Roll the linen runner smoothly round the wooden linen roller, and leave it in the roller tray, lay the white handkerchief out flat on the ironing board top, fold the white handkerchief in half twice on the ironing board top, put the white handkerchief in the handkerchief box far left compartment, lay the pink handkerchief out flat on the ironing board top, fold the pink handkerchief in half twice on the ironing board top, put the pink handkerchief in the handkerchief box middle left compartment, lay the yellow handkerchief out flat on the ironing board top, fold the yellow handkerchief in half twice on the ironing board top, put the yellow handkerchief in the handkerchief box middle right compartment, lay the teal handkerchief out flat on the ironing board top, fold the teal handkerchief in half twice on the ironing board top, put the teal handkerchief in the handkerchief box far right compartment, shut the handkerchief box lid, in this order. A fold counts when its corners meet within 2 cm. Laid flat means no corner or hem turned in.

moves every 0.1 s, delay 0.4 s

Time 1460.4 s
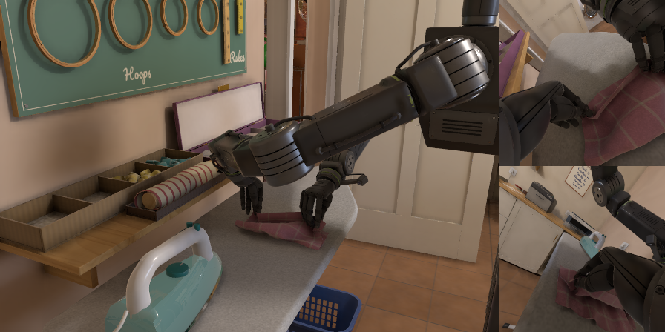C517 R539611490483588455443454432000t512537604i517545606m502539606r489538603l477539592e600556581 L502610509510597480458486411000t511453602i521462604m504453609r489462602l477460592e513549431

hold
hold
Rt502513494i500489496m502498498r500504500l499504501 Lt503495497i496504498m500510494r500496500l499496500
Rt501498499i501501499m501508499r499511500l499510501 Lt502510501i497493501m499498497r499489500l497487501
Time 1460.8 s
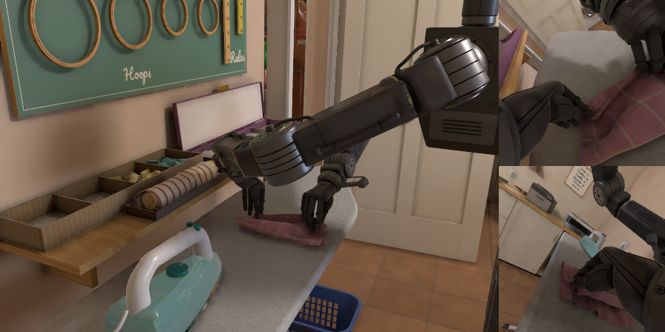C517 R540612491483587454443453432000t512537604i517545606m502539606r489538603l477539592e599554582 L503611510509597479458485411000t511453602i521462604m504453609r489462602l477460592e513550433

Rt501488500i501511500m501513500r500513500l500515500 Lt502521502i498485501m499492497r500486501l499485500
Rt500487500i499511499m501514500l500512500 Lt503524503i499484501m500491498r500491500l500489500
Rt500487500m501511500r501508500l500506499 Lt505526503i500481500m501495496r501492500l501494499
Rt500494500i500503499m500505499l501504500 Lt504516501i499487499m501499498l501497499
Rt500499500m500501500 Lt501503500i500497500m500501499
Ri500499500 Lt499497501i500501501
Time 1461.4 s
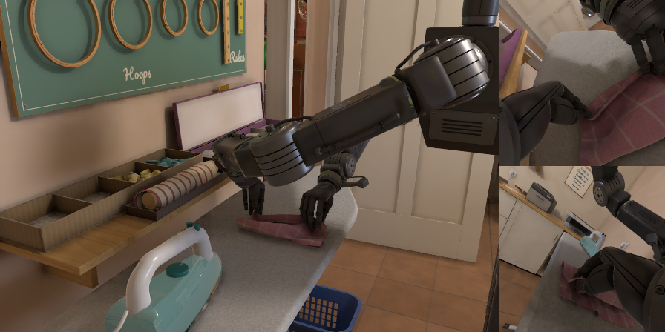C517 R540612491483587454443453432000t512534604i518547606m503546605r489547602l476548592e599554582 L503611510509597479458485411000t509456601i518461604m503449608r489453602l475450593e513550433

Rm500499500l500501500 Lt499496500i500503501
L501501500t499497500
R502501502 L502501503
R504502504i500501500l500501500 L503502505l500499500
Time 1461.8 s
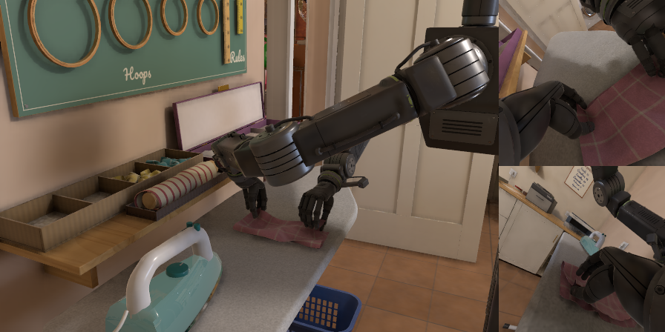C517 R540612491483587454443453432020t513523604i518555605m503556605r490555602l477556592e599554582 L503611510509597479458485411025t514481604i517442604m504445605r490445602l477444591e513550433

R505502506t500499500m500501500 L504503508
R506502507r500501500 L504503509t500501500i500499500m500499500r500499500
R506501508 L505503510
R507501507t500499500i500501500m500501500r500501500l500501500 L504503510l500499500
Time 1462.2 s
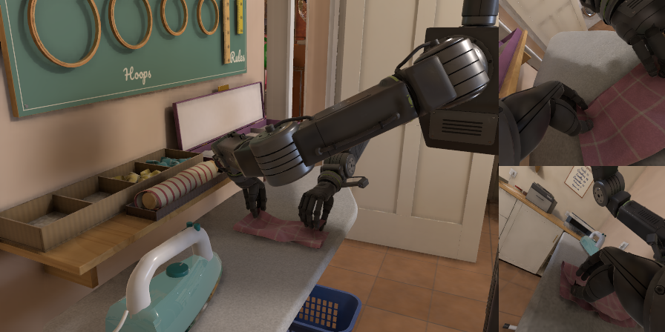C517 R540612491483587454443453432018t513524604i517554605m504555605r490555602l477557592e599554582 L503611510509597479458485411019t513476604i518445605m503445605r490445602l477444591e513550433

R507501507r500501500 L504503510t500501500i500499500
R507499507t500497500i500503500m500503500r500503500l500503500 L504501510t500503500i500497500m500497500r500497500l500497500
R508492507 L504493510
R511483507 L504483510
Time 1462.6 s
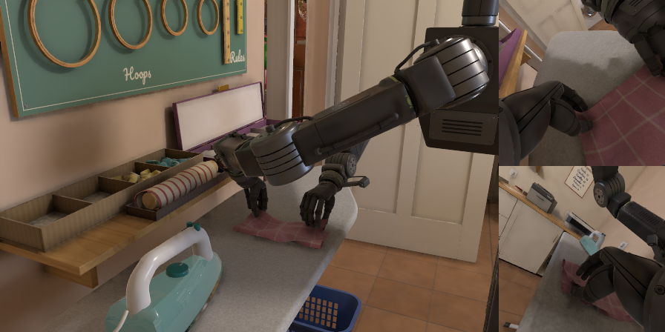C517 R541613493482587454443453432020t512523604i517555605m503555605r490556602l477557592e600553583 L504612513509597479458485411020t513477604i518445605m503444605r490444603l477443591e514550435

R512477507 L503475511e494487506
R512475507 L503472510
R509481505 L502479507
L502488504
